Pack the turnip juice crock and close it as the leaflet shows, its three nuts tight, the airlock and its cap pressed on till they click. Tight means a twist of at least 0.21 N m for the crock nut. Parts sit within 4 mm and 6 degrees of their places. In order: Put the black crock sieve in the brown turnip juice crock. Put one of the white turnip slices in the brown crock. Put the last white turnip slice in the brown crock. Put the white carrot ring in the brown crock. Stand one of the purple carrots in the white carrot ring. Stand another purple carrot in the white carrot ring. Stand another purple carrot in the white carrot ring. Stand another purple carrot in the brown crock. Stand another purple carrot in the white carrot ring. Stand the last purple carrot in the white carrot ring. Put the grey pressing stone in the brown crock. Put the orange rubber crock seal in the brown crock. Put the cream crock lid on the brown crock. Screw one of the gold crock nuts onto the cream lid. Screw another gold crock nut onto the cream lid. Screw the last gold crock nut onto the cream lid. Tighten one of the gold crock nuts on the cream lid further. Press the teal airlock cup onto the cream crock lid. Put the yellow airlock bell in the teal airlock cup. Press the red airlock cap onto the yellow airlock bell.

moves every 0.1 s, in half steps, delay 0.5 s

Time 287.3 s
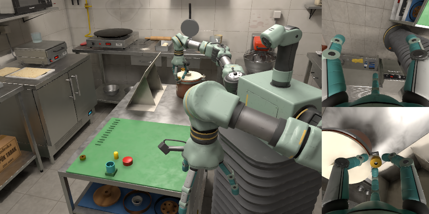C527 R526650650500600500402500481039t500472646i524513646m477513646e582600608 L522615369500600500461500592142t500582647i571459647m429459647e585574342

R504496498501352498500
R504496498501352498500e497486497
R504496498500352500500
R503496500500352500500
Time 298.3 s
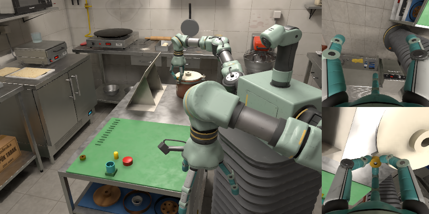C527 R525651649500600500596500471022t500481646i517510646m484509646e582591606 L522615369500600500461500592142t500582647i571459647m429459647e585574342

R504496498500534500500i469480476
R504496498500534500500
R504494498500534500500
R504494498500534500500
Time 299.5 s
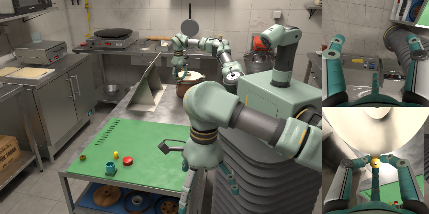C527 R525651650500600500529500404022t500482646i517510646m484509646e582593607 L522615369500600500461500592142t500582647i571459647m429459647e585574342

R504496498500534500500e496510502
R504496498500534500500
R504494498500534500500
R504494498500534500500
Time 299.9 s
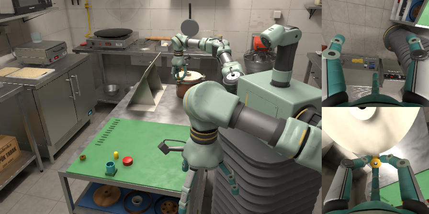C527 R525651650500600501510501401022t500482646i517510646m484509646e582594607 L522615369500600500461500592142t500582647i571459647m429459647e585574342

R504494498500534500500
R504494498499532502500
R504496498499534502500
R504494498500534500500
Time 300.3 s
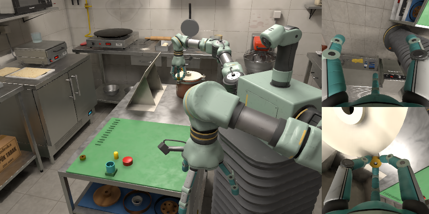C527 R525651650500600501491501400022t500482646i517510646m484510646e582595607 L522615369500600500461500592142t500582647i571459647m429459647e585574342

R504494498500534500500
R504494498500534500500
R504494498500534500500
R504494498500534500500m531479474
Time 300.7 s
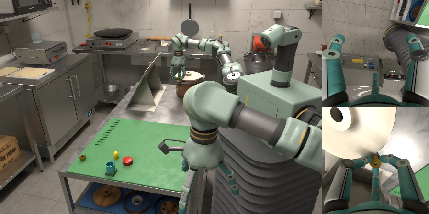C527 R525651650500600500472500404022t500482646i517510646m484510646e582595607 L522615369500600500461500592142t500582647i571459647m429459647e585574342

R504494498500534500500e497510500
R504494498500534500500
R503494500500534500500
R503494500500534500500
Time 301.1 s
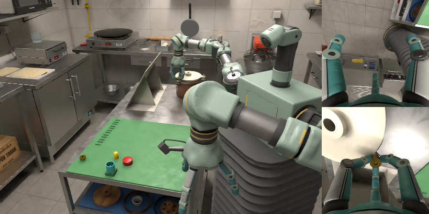C527 R525651650500600500454500411022t500482646i517510646m485510646e582596607 L522615369500600500461500592142t500582647i571459647m429459647e585574342

R504494498500534500500
R504494498502534501500
R504494498502534501500
R504494498500528500500
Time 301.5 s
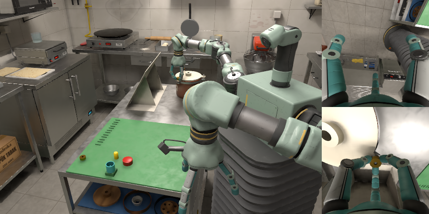C527 R526651650500600500438500422022t500482646i517510646m484510646e582597607 L522615369500600500461500592142t500582647i571459647m429459647e585574342

R504494498500518500500
hold
hold
hold
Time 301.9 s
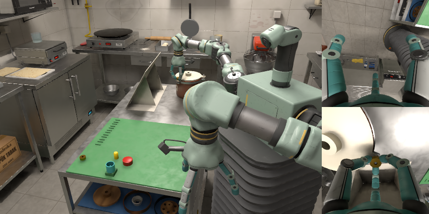C527 R526651650500600500424500435022t500482646i518509646m485510646e582598607 L522615369500600500461500592142t500582647i571459647m429459647e585574342

Ri467482475m530478474
hold
R504494498499508502500
R504496498499518502500
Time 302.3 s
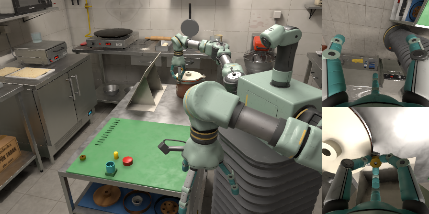C527 R526651650500600500417500444022t500482646i518509646m485510646e582598607 L522615369500600500461500592142t500582647i571459647m429459647e585574342

R504496498500526500500
R503496497500532500500
R503496497500534500500
R503496497500534500500t501528483i467483476m529477475e497514500
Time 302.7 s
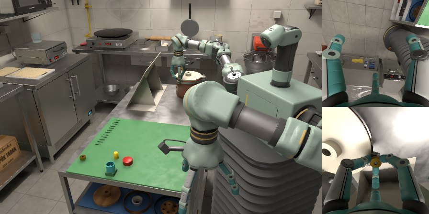C527 R526651650500600500417500445022t500482646i518509646m485510646e582598607 L522615369500600500461500592142t500582647i571459647m429459647e585574342

R504496498500534500500
R503496497500534500500
R503496497500532500500
R503496497502524501500
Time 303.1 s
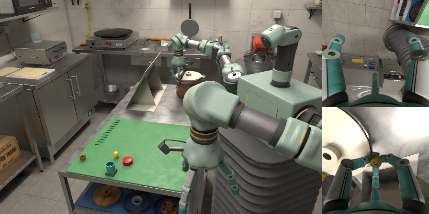C527 R526651650500600500411500454022t500482646i518509646m485510646e582598608 L522615369500600500461500592142t500582647i571459647m429459647e585574342

R503496497500518503500t501528483i466485476m529476475
R504496495499514502500
R503496497499514502500
R501496496500512500500t501527484i465485475m531485476
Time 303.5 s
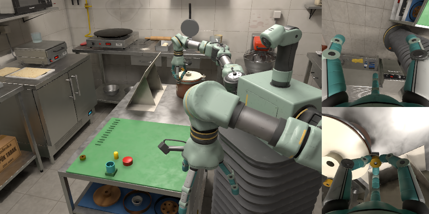C527 R526651650500600500404500472022t500482646i518509646m485510646e582600608 L522615369500600500461500592142t500582647i571459647m429459647e585574342

R503496497500498500500
Rt501527484i465484475m532487477
hold
Rt501526484m533488477
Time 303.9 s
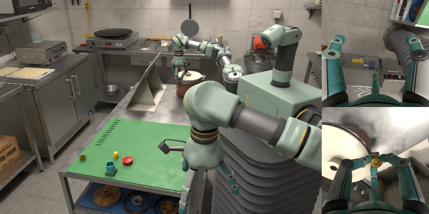C527 R526651650500600500401500483021t500482646i519509646m483504645e582601608 L522615369500600500461500592142t500582647i571459647m429459647e585574342

hold
R500496497500504500500
R500496497500512500500t501526485i465482475m534489477
R500496497500522500500
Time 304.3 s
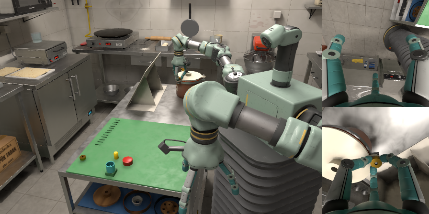C527 R526651650500600500401500485021t500483646i518510646m483504645e582601608 L522615369500600500461500592142t500582647i571459647m429459647e585574342

R501496496502530501500
R501496496502534501500
R501496496500534500500
R501496496500534500500t501525485i462485474m533487477
R499498494499534502500
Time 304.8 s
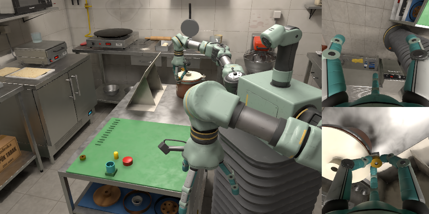C527 R526651650500600500401500486021t500483646i519510646m483504645e582601608 L522615369500600500461500592142t500582647i571459647m429459647e585574342

R499498494499534502500t501525485i461488473m532485476
R499498494499534502500t501524486i460489473m532483476
R498498496500532500500t501524486i460490473m531481475
R498498496500532500500t501523486i459491473
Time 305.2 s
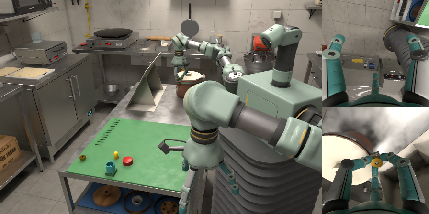C527 R526651650500600501400500503021t500484646i521507646m485508646e582601608 L522615369500600500461500592142t500582647i571459647m429459647e585574342

R498498496500532500500t501524486m530479475e494512501
R498498496500534500500t502524486i459491473
R498496496500534500500t502523486i458492473m529477475
R498496496500534500500t502523486i458494473m528475475
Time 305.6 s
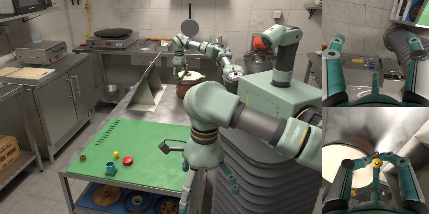C527 R527651650500600500403500522021t500484645i521506646m486512646e582602608 L522615369500600500461500592142t500582647i571459647m429459647e585574342

R498498496499534502500t502523487i457495473m527474475
R497496497500534503500t502523487i456496472
R497496497500532503500t502521488i456497472m529477474
R497496497500526500500t502521488i456498472m529476475
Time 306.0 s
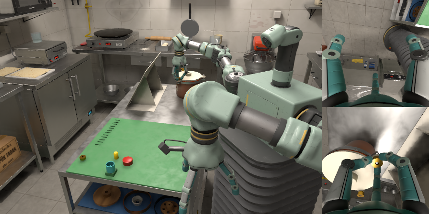C527 R527651650500600500408500540022t500484645i521505646m488514646e582603608 L522615369500600500461500592142t500582647i571459647m429459647e585574342

R500496500500520500500t502520488m530475474
R500496500500514500500t502520489i457500473m530474474
R502496501500514500500t502520489i457501473
R502496501500512500500t502520489i457502473m530472474
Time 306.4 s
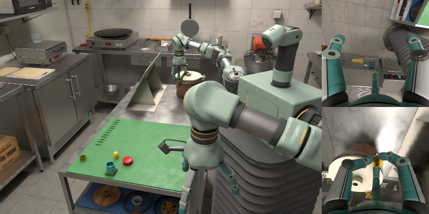C527 R527651650500600500417500556021t500485645i521504646m486511646e582604608 L522615369500600500461500592142t500582647i571459647m429459647e585574342

R503498500500498500500t502519489i457503472m530472473
Rt503519489m529471473
Rt503520489
Rt503520489i457503473
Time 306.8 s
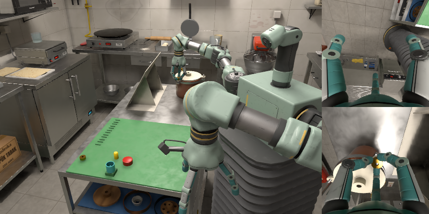C527 R526651649500600500425500566020t500486645i519503645m484513646e582605608 L522615369500600500461500592142t500582647i571459647m429459647e585574342

Rt503520489m530471473
Rt502515492i464501480m527479480
Rt501505498i487499495m509491496
Rt500499500i501500500m499500500
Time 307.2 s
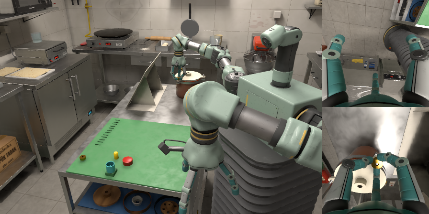C527 R526651649500600501426500567020t500486645i519503645m484513646e582604608 L522615369500600500461500592142t500582647i571459647m429459647e585574342

Rt500498500i501501500m498500500
R503498500t500497500i502503500m497501500
Rt500496500i502503500m497501500
Rt500488501i507509501m492503500
Ri506511501m494501500
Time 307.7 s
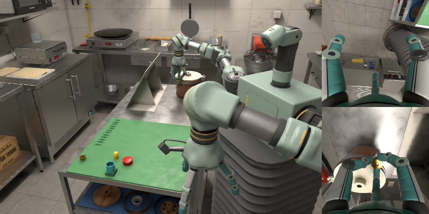C527 R526651649500600501425500566022t500485645i519502645m483514647e582604608 L522615369500600500461500592142t500582647i571459647m429459647e585574342

Ri502508501
Rt500497500m498499500
hold
Ri499501500
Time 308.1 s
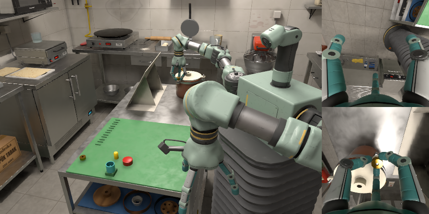C527 R526651649500600500425500566029t500481646i523505645m480515647e582604608 L522615369500600500461500592142t500582647i571459647m429459647e585574342

R504490498t500497500i501502500m498501500
R504468495500498500500
R507446488500488500500
R518448466500454500500
R531464443500414500500
R539488424500384500500e576488493
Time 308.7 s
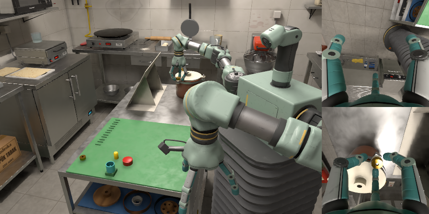C527 R526651649500600500425500566043t500471646i526514647m474515647e582604608 L522615369500600500461500592142t500582647i571459647m429459647e585574342

R544502417500370500500e581492489
R543512413497366500500e574498488
R541514412498366499500e568494486
R538514407498366499500e561494485
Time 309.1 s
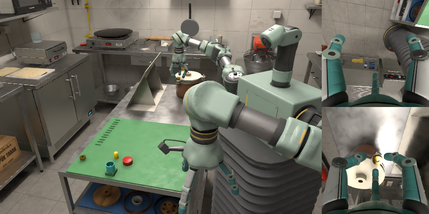C527 R527645648500600500421500561048t500468646i527516647m473516647e583600608 L522615369500600500461500592142t500582647i571459647m429459647e585574342

R536514406498366499500
R532514405498368499500
R527516404498368499500
R516516405498368499500e530488489
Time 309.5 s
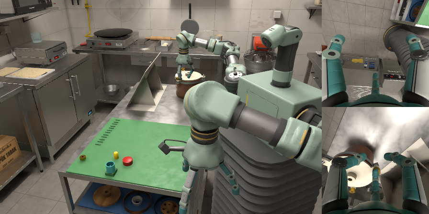C527 R533645635500600501400500497048t500468646i527516647m472516647e597598606 L522615369500600500461500592142t500582647i571459647m429459647e585574342

R505518406498366499500e515492494
R488518410498366499500e493494502
R469518415497366500500e470492509
R448518428497366500500e443490516
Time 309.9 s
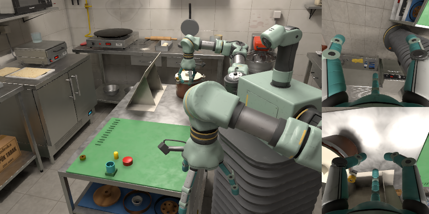C527 R539647620500600501430501428048t500468646i527516647m472516647e607597604 L522615369500600500461500592142t500582647i571459647m429459647e585574342

R432516444497366500500e421486518
R418514464500366500500e409486519
R413512477500368500500e404488517
R409512488499368502500e402490512
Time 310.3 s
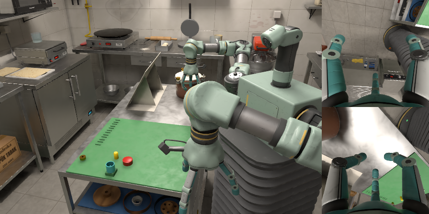C527 R540651605500600501498501400048t500468646i527516647m472516647e611595602 L522615369500600500461500592142t500582647i571459647m429459647e585574342

R407512493499368502500e400494508
R406512495499366502500e400500506
R406514495502366501500
R407518496502366501500
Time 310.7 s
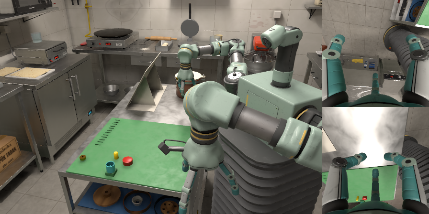C527 R530654595501600500568500427048t500468646i527516647m472516647e600593605 L522615369500600500461500592142t500582647i571459647m429459647e585574342

R412522497502368501500
R423530496499374502500e417518494
R439534496499386502500e433522494
R461534497499410502500e454522496
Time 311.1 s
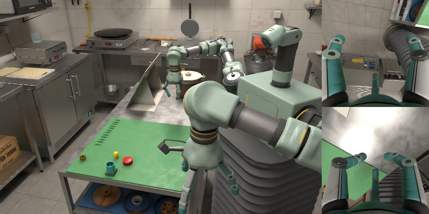C527 R515656593501600500600499493048t500468646i527516647m472516647e584591606 L522615369500600500461500592142t500582647i571459647m429459647e585574342

R483528499502438501500e471514497
R496516499502466501500e490508500
R503506500502484501500
hold
